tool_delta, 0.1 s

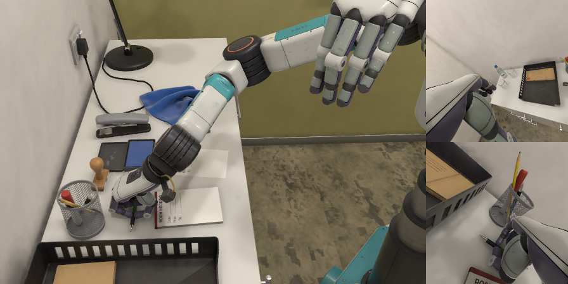R -177 724 625, 0 100 0, -100 0 5, 0, tips 18 38 104, 20 56 103, 7 32 75, -8 29 69, -17 30 60. L 154 242 430, 0 100 0, 68 0 73, 93, tips 15 10 122, 21 -103 119, 4 -105 123, -13 -106 119, -28 -102 98. Camera 724, 0 63 78, 100 0 0

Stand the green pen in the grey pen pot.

R499500492t500503499i500497498m500500499r500500497l500501500 L500500500
